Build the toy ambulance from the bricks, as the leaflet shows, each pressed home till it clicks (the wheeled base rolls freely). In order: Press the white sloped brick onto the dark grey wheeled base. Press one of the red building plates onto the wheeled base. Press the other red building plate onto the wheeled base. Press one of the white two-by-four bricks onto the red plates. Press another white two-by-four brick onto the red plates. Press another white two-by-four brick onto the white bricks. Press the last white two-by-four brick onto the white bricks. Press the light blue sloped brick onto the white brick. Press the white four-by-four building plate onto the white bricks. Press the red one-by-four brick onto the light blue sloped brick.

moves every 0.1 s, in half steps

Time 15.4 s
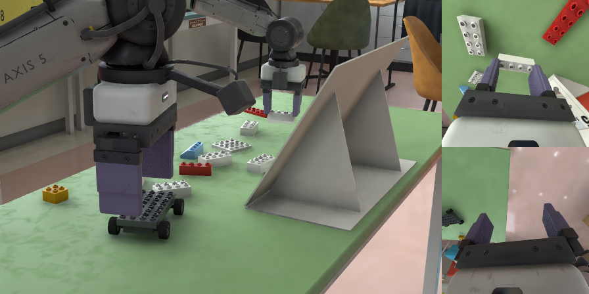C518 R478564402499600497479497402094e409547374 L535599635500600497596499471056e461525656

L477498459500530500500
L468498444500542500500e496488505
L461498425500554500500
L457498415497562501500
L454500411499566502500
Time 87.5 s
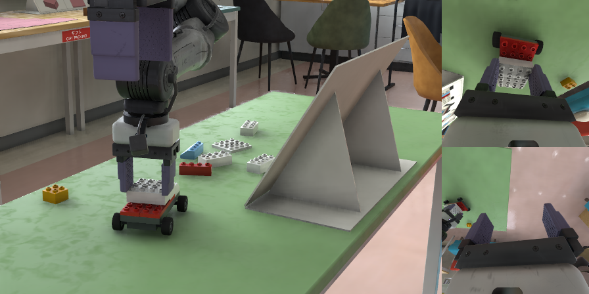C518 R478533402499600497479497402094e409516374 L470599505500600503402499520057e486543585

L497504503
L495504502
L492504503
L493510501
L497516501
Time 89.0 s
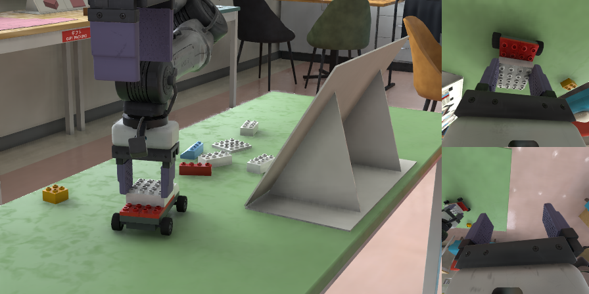C518 R478533402500600497479497402094e409516374 L470600505500600503402499521057e486544584

L499506502
hold
hold
hold
L499506502500500500514
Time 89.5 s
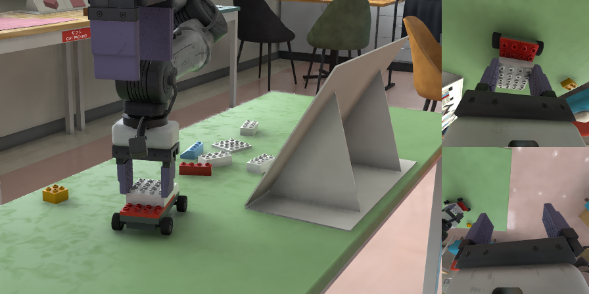C518 R478533402500600497479497402094e409516374 L470600505500600503402499521057e486544585

L499506502500500500508
hold
hold
hold
hold
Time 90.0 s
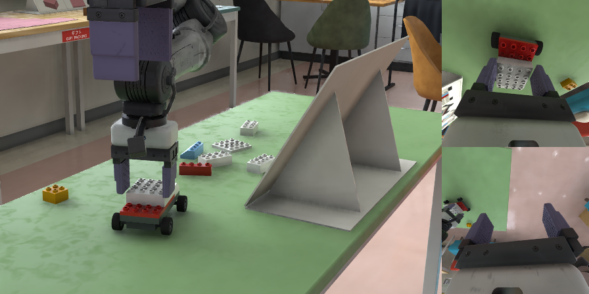C518 R478533402499600497479497402094e409516374 L470600505500600503402500521064e486544585

L502502501
L502496501
L504488506
L508480517500494500500
L513478539500488500511
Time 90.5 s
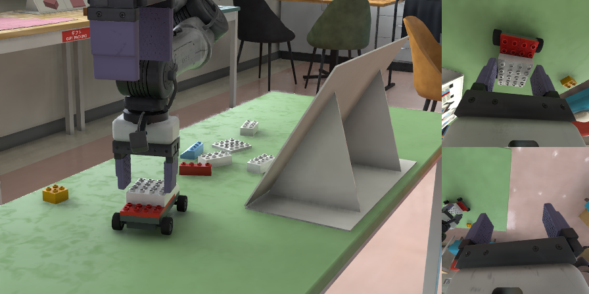C518 R478533402499600497479497402094e409516374 L470597507500600503402500519065e486543587

L520480564500480500500
L527488582500476500500
L534498594500472500500
L538504601499468502500
L537508602502468501500
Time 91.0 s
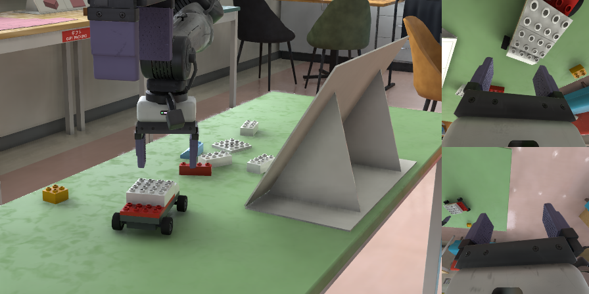C518 R478533402500600497479497402094e409516374 L478595528499600502400499496076e483537609

L535510602502468501500e474460591
L539514599500470500500e472456586
L541518600500468500500e468458580
L538520601500468500500
L533520598500468500500
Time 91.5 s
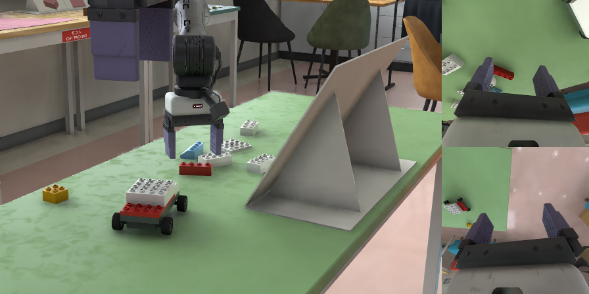C518 R478533402499600498479497402094e409516374 L488599555498600502405499468076e475527631

L530520599500470500500
L529518596500470500500
L528512594500472500500
L526512578501478498500
L523514556500484500500
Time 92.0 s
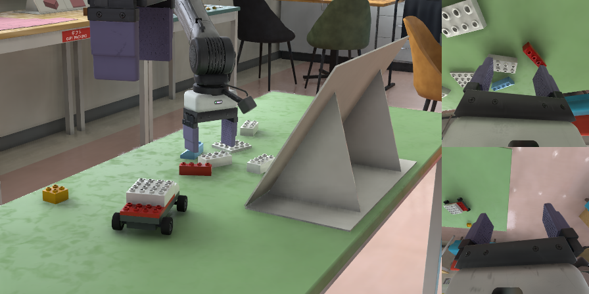C518 R478533402500600498479497402094e409516374 L495603579498600502416499445076e467517644

L517516530500490500500
L510520511
L505518498
L502514496
hold
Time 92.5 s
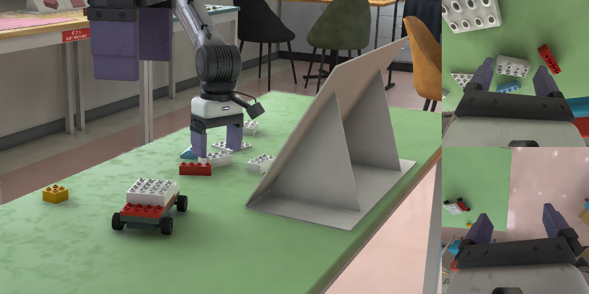C518 R478533402499600497479497402094e409516374 L498607582498600501419499442076e466518644

L500502500
hold
L501500498
hold
L501500503
L500502504500504500500
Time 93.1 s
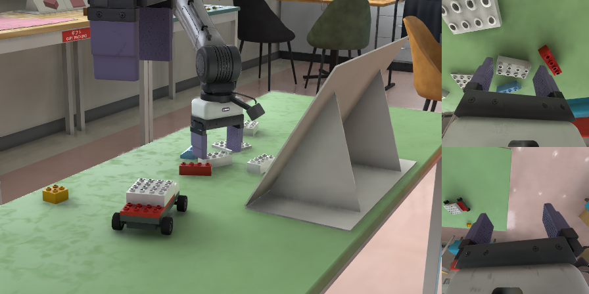C518 R478533402499600497479497402094e409516374 L498607583498600502419499442076e466518644

L499502506500506500500
L500504504500506500500
L500506504500504500500
L501508503
L499506502
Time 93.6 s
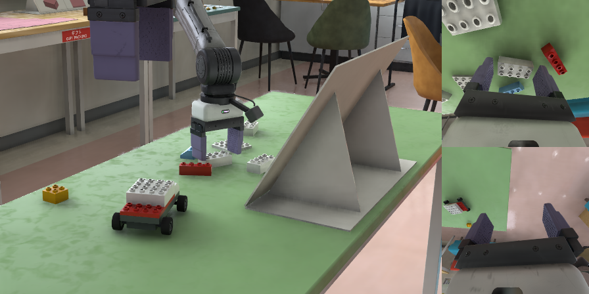C518 R478533402499600497479497402094e409516374 L498609584498600502417499445076e466518644

L500504500
hold
hold
L500500500500500500482
hold
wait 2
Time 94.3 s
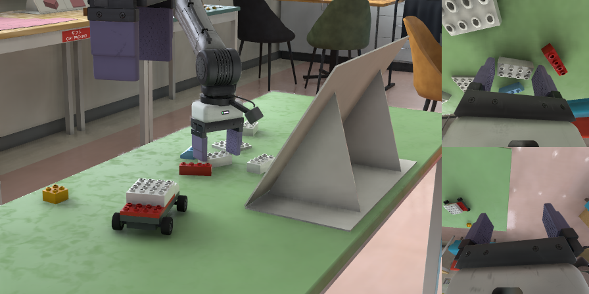C518 R478533402499600497479497402094e409516374 L498609584498600502417499445066e466518644

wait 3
L500502500
L500506500
L500506500
L500508500
L500508500500500500489
hold
hold
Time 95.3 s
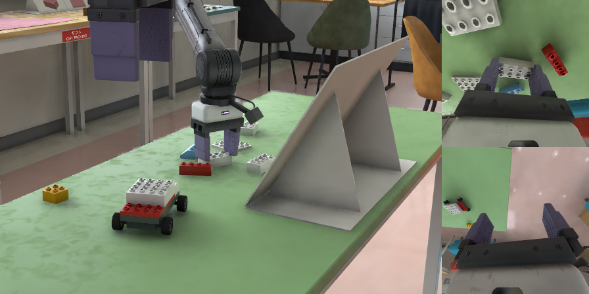C518 R478533402499600497479497402094e409516374 L498609584498600502417499445057e466518644

hold
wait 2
L500502500
L498494499
L497482501
L499470502
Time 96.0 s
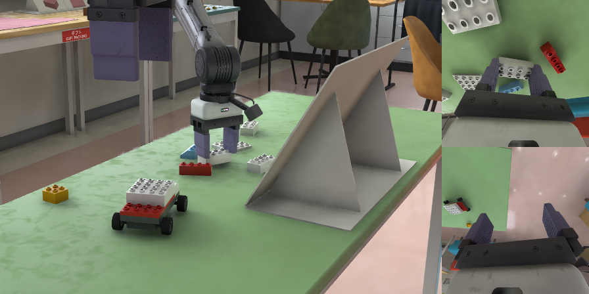C518 R478533402499600497479497402094e409516374 L497607584498600502417499445057e466518645

L501466503
L501466503
L499472502
L498482499
L501492498
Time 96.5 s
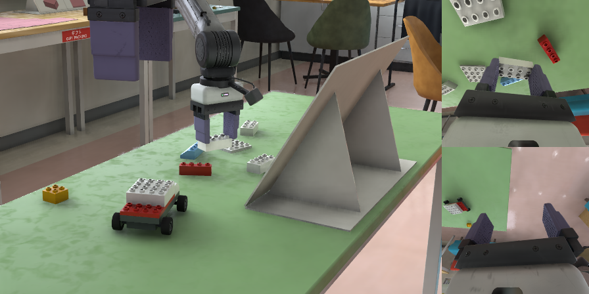C518 R478533402499600497479497402094e409516374 L497600584498600502417499445057e465514647

hold
L500500500
hold
hold
L496498489500504500500e508498497
L492494479500506500500
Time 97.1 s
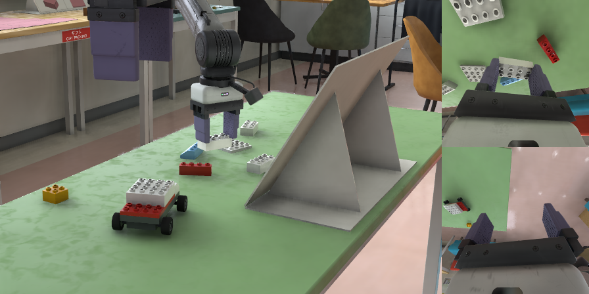C518 R478533402499600497479497402094e409516374 L497600584498600502416499446057e466513647

L487490457500512500500
L480490438500516500500
L473486418500520500500
L468482406500524500500
L466478401500526500500
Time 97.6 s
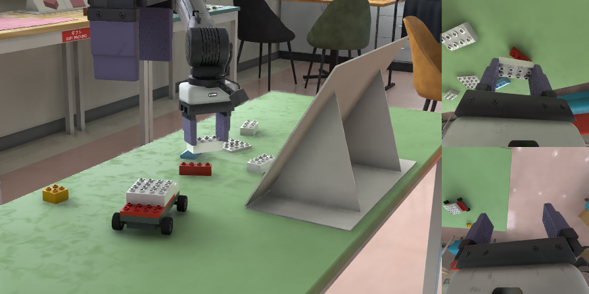C518 R478533402499600497479497402094e409516374 L492596566498600502409499459057e471520639

L466476401500524500500
L466474399500524500500e543538429
L465476398499526502500e544536423
L465480398499526502500e541538415
L466486399500526500500
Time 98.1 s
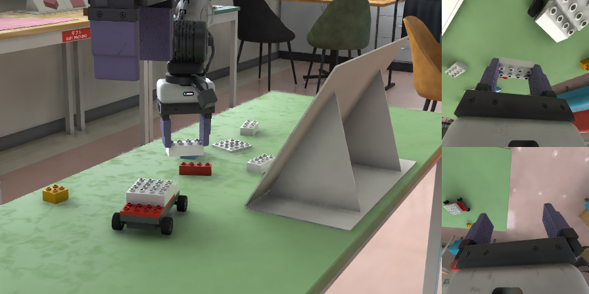C518 R478533402499600497479497402094e409516374 L483590540498600502402499481057e482530620

L468490400500526500500
L471494399500526500500
L469498398500526500500
L467500397500526500500
L468500405498524499500
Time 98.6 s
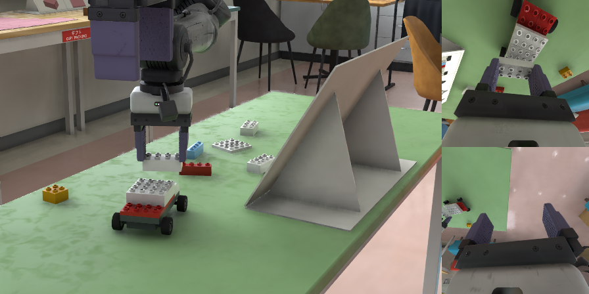C518 R478533402499600497479497402094e409516374 L474589513499600503400499505057e488539594

L470500416498522499500
L476504432500518500500
L484508447500514500500
L491514465500508500500
L496514485500504500500
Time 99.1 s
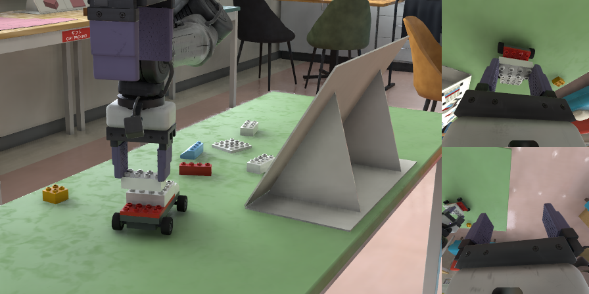C518 R478533402499600497479497402094e409516374 L469590497500600503402499520057e488542576

L497512497
L498508499
hold
L500502500
hold
hold
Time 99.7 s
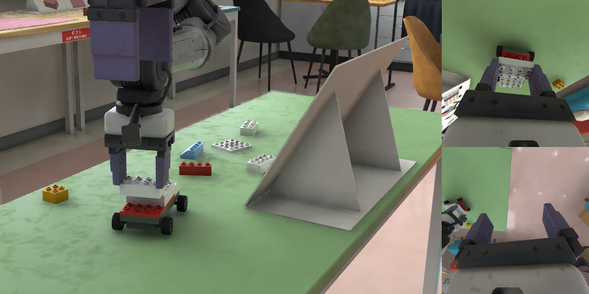C518 R478533402499600497479497402094e409516374 L469592496500600503402499520057e487543575

hold
L499506502
L498514504500502500500e501498503
L497518503
L497518503
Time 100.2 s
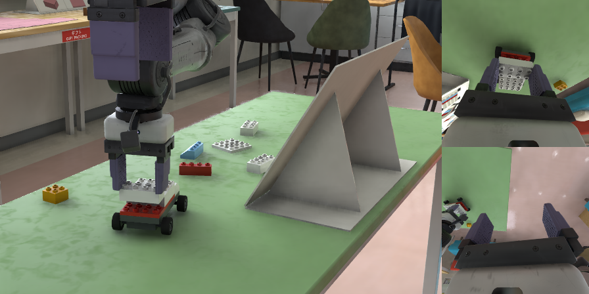C518 R478533402499600497479497402094e409516374 L468595497500600503402499521057e487543576

L499514502
L500510504
L502508505
L502508505
L502508505
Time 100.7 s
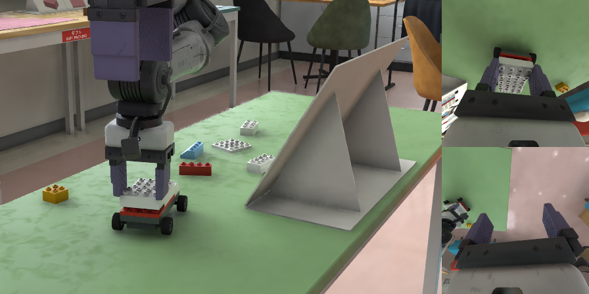C518 R478533402499600497479497402094e409516374 L469598498500600503402499521057e487544577

L502506505
L502506505
L501506503
L499504502
L495506502
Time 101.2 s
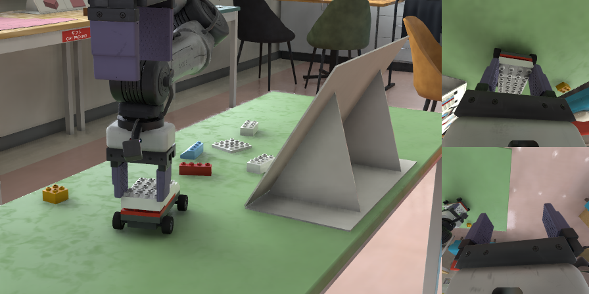C518 R478533402500600497479497402094e409516374 L469599498500600503402499521057e486544577

L492506503
L490508502
L492512503
L495518502
L497524503
